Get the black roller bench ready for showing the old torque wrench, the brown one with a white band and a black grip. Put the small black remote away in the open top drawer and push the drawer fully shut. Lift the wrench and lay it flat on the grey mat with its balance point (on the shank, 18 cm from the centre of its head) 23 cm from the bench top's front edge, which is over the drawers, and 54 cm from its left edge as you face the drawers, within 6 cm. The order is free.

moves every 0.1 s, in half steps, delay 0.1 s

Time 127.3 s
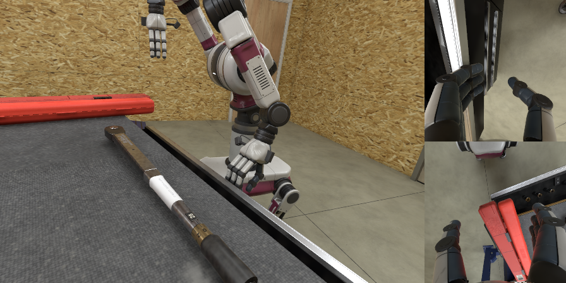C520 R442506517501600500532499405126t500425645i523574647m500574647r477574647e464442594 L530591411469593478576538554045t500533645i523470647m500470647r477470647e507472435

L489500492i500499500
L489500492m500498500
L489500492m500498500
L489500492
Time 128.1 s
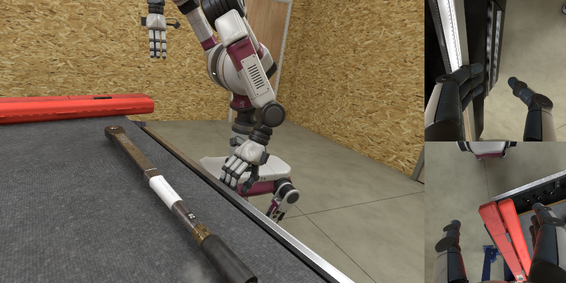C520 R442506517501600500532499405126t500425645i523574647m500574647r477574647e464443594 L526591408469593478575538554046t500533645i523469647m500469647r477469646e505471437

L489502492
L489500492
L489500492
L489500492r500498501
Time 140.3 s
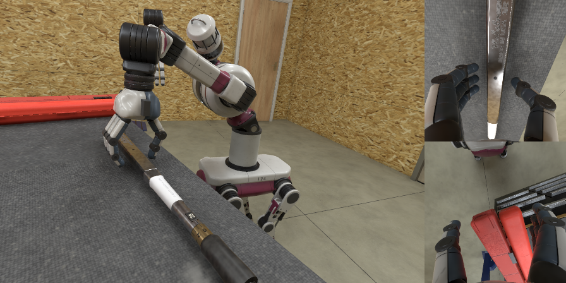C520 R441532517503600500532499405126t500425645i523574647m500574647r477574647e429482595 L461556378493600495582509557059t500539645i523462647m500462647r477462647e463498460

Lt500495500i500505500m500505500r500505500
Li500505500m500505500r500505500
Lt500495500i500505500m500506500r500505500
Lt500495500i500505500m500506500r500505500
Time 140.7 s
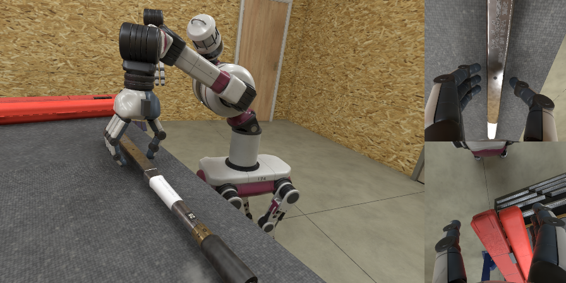C520 R441532517503600500532499405126t500425645i523574647m500574647r477574647e429482595 L461556378493600495582509557051t500535645i523466647m500466647r477466647e463498460

Lt500495500i500505500m500506500r500505500
Lt500495500i500506500m500506500r500505500
Lt500495500i500506500m500506500r500505500
Lt500495500i500506500m500506500r500505500
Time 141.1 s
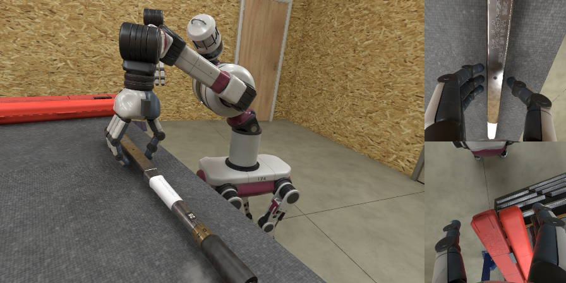C520 R441532517503600500532499405126t500425645i523574647m500574647r477574647e429482595 L461556378493600495582509557039t500530645i523472647m500473647r477472647e463498460

Lt500494500i500506500m500506500r500505500
Lt500494500i500506500m500506500r500505500
Lt500495500i500506500m500503500r500505500
Lt500497500i500501499m500501499r500505500
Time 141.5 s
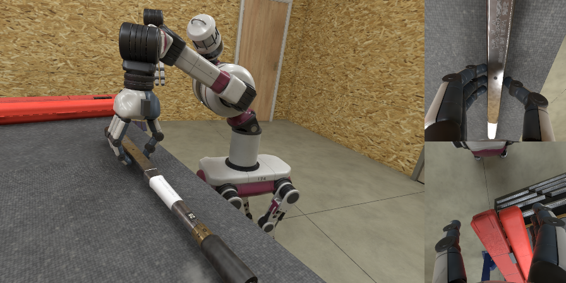C520 R441532517503600500532499405126t500425645i523574647m500574647r477574647e429482595 L461556378493600495582509557028t500525645i523478647m500479647r477478647e463498460

Lt500500499i500500499r500505500
Lt500494498i500505498m500505498r500503499
Lt500482493i500512497m500512497r500508497
Lt500471487i500518494m500518494r500514494
Lt500468484i500520493m500519493r500517493
hold
Lr500516494
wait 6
L502494500
L502490500
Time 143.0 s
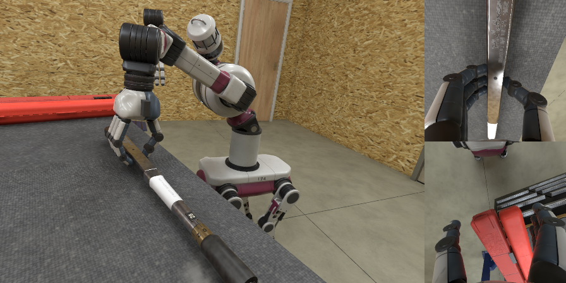C520 R441532517503600500532499405126t500425645i523574647m500574647r477574647e429482595 L461556378493600495582509557024t500522644i523479647m500480647r477481646e463498460

L502486500
L502482500
L500474502
L500470502
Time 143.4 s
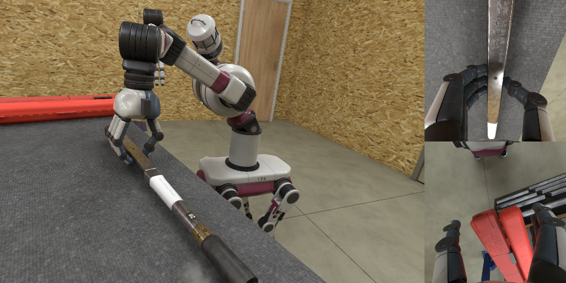C520 R440532517503600500532499405126t500425645i523574647m500574647r477574647e429482595 L461555378493600495582508557024t500522644i523480647m500480647r477481646e464498459

L500468502
L502466502
L502456502
L501456504e504492501
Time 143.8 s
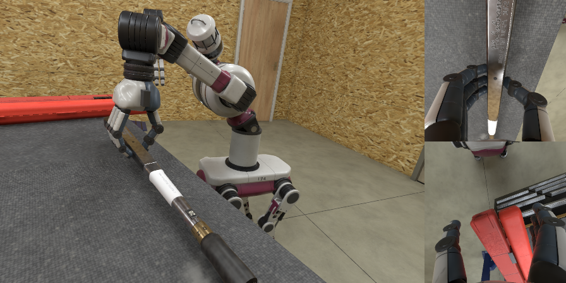C520 R440532517503600500532500405126t500425645i523574647m500574647r477574647e429482595 L461551378493600495582508557024t500522644i523480647m500480647r477481646e465496459

L499462504e504494501
L500470502
L500470502
L502472502
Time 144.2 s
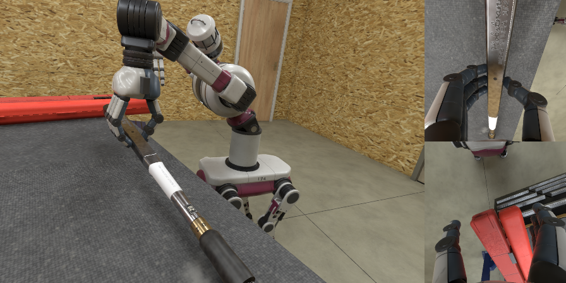C520 R440532517503600501532500405126t500425645i523574647m500574647r477574647e429482595 L461545378493600495582508557024t500522644i523480647m500480647r477481646e466494459

L502476502
L500482502
hold
hold
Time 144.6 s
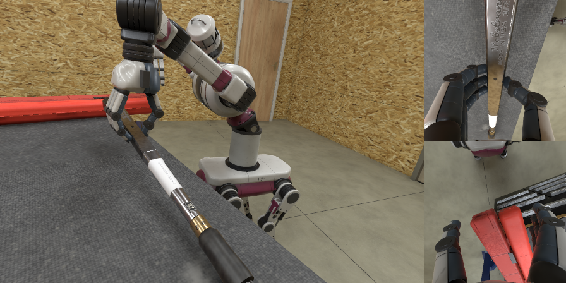C520 R440532517503600501532500405126t500425645i523574647m500574647r477574647e429482595 L461542378493600495582508557024t500522644i523480647m500480647r477481646e467493459

hold
L502490502
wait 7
Lt500469485r500517493
hold
hold
hold
L502492502
L501496504498500500500
L501500504496500499500
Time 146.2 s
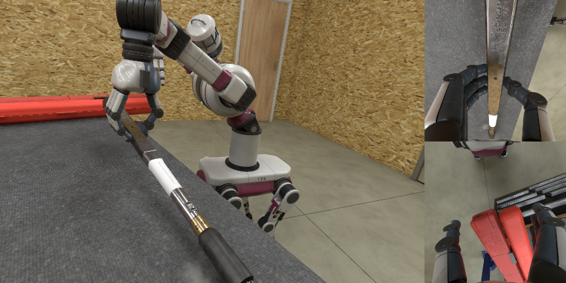C520 R440532517503600500532499405126t500425645i523574647m500574647r477574647e429482595 L461542378493600495582508557024t500522644i523480647m500480647r477481646e467493459

L501504504494500497500
L501508504494500497500
L499510504494500497500
L499510504494500497500
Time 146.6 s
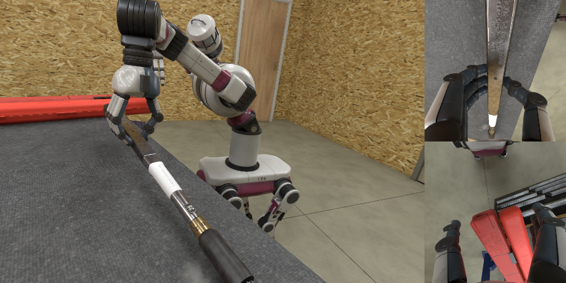C520 R440532517503600500532499405126t500425645i523574647m500574647r477574647e429482595 L461545378495600492582509557024t500522644i523480647m500480647r477481646e465494462

L499510504494500497500
L499512504494500497500e486514510
L499512504494500497500e483520510
L499508504496500497500e489512509
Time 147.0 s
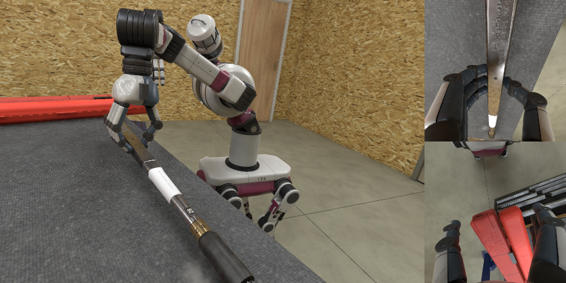C520 R440532517503600500532499405126t500425645i523574647m500574647r477574647e429482595 L460550378496599488582510557024t500522644i523480647m500480647r477481646e462497464

L499504504496500497500e493506507
L500496502e499498506
L503494505
hold
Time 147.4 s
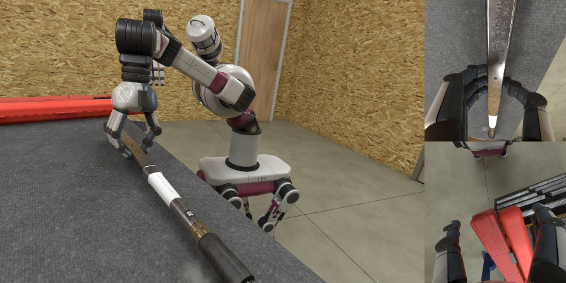C520 R440532517503600500532499405126t500425645i523574647m500574647r477574647e429482595 L460553379498599485582510557024t500522644i523480647m500480647r477481646e460499466

hold
hold
hold
hold
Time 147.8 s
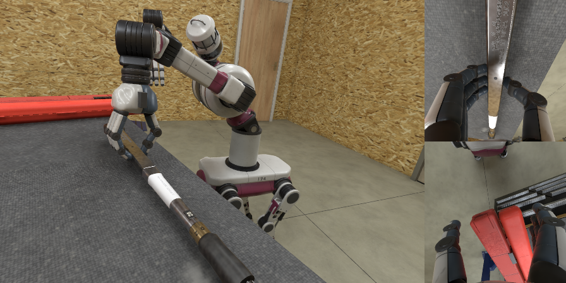C520 R440532517503600501532499405126t500425645i523574647m500574647r477574647e429482595 L460554379498599486582510557024t500522644i523480647m500480647r477481646e460499466

hold
hold
L501492504498500500500
hold
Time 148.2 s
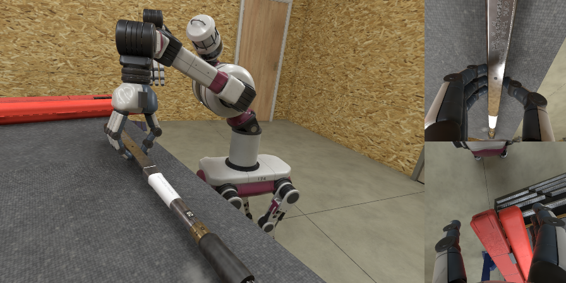C520 R440532517503600501532499405126t500425645i523574647m500574647r477574647e429482595 L460554379498599486582510557024t500522644i523480647m500480647r477481646e460499466

L502494502
L502494502
L502494502498500498500
L501494504
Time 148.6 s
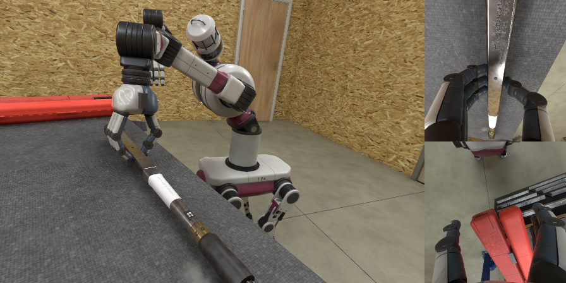C520 R440532517503600500532499405126t500425645i523574647m500574647r477574647e429482595 L460555379498599485582510557024t500522644i523480647m500480647r477481646e459500466

L501494504
L502494502
L500494502
hold
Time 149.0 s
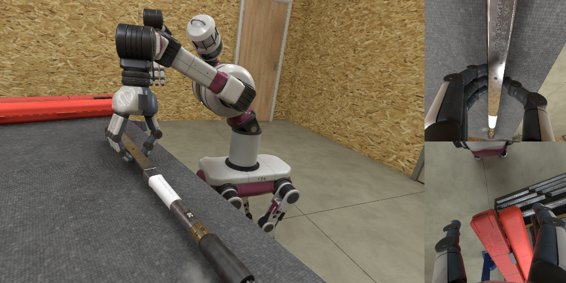C520 R440532517503600500532499405126t500425645i523574647m500574647r477574647e429482595 L460556379500599484582510556024t500522644i523480647m500480647r477481646e459500467

L500496502
L500498502
L502498502
L502500502
L500492502
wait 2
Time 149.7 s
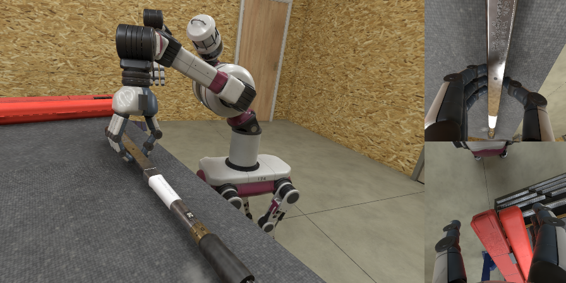C520 R440532517503600500532499405126t500425645i523574647m500574647r477574647e429482595 L460556379500599484582509556024t500522644i523480647m500480647r477481646e459500467

hold
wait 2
L502500502t500482494i500511497m500510497r500510497
Lt500498500i500501500m500501500r500501500
L500500500t500501500i500499500m500499500r500499500
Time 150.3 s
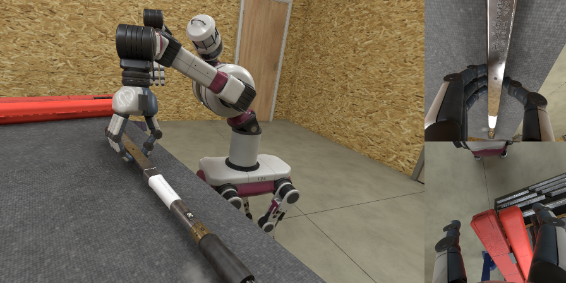C520 R441532517503600500532499405126t500425645i523574647m500574647r477574647e429482595 L460556379499599484582510556025t500522645i523479647m500480647r477480646e459500467

L500502500t500502500i500498500m500498500r500498500
Lt500503499i500497499m500497499r500497499
Lt500507500i500492500m500492500r500492500
Lt500510500i500490500m500490500r500490500
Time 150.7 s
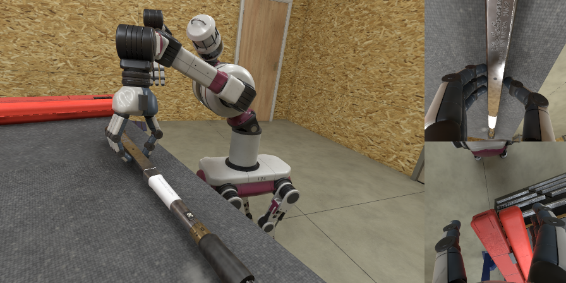C520 R440532517503600500532499405126t500425645i523574647m500574647r477574647e429482595 L460556379499599484582510556031t500526645i523476647m500477647r477477646e459500467

Lt500507500i500493500m500492500
hold
hold
hold
hold
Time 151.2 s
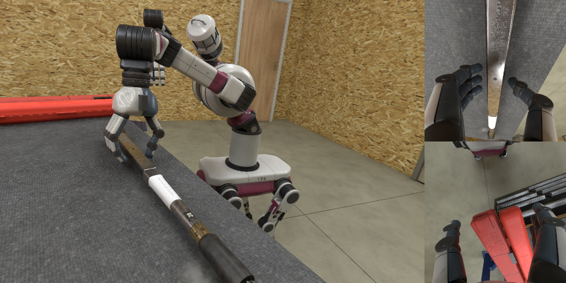C520 R441532517503600500532499405126t500425645i523574647m500574647r477574647e429482595 L460556379499599484582510556048t500533645i523468647m500468647r477468646e459500467

hold
hold
R500500500
L498500498
hold
L500500500
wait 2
L500500498
L500502498502500500500
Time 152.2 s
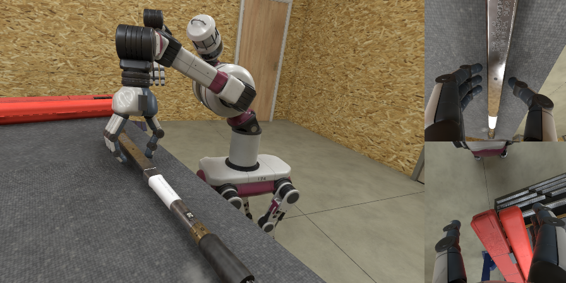C520 R441532517503600500532499405126t500425645i523574647m500574647r477574647e429482595 L460556379499599484582510556048t500533645i523468647m500468647r477468646e459500467

L503504496506500503500
L505504495508500503500
L505506495510500503500
L503508494512500504500
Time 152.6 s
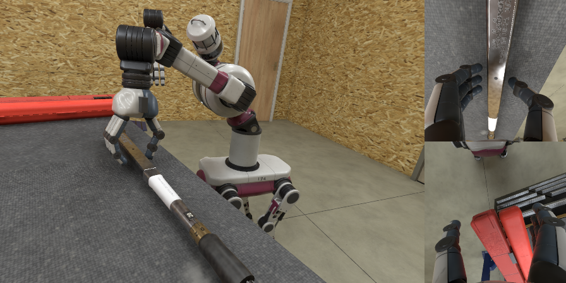C520 R441532517503600500532499405126t500425645i523574647m500574647r477574647e429482595 L461557378498599487582509557048t500533645i523468647m500468647r477468646e460500464

L503506494510500503500
L505504495508500503500
L505504497506500503500
hold
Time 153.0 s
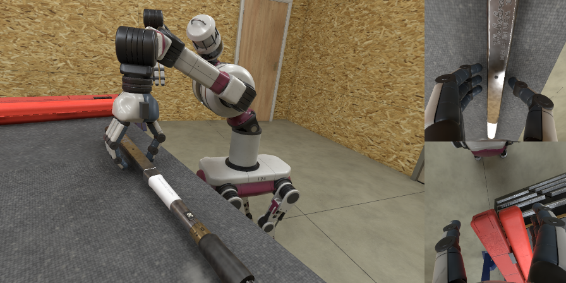C520 R441532517503600500532499405126t500425645i523574647m500574647r477574647e429482595 L462558377496600495582506557048t500533645i523468647m500468647r477468646e463500458

L500502500502500500500
L500500500
hold
hold
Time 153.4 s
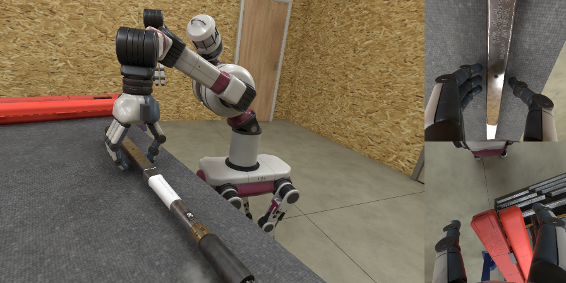C520 R440532517503600500532499405126t500425645i523574647m500574647r477574647e429482595 L462558377496600496582506557048t500533645i523468647m500468647r477468646e463500458

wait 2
L500502500
L500504500
L500504500
L500504500
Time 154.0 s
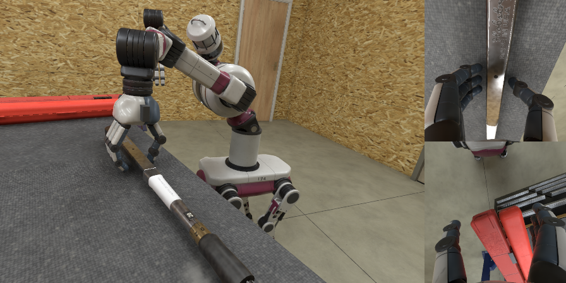C520 R441532517503600500532499405126t500425645i523574647m500574647r477574647e429482595 L462559377496600496582506557048t500533645i523468647m500468647r477468646e463500458

hold
L500504500
L500504500
L500500500
hold
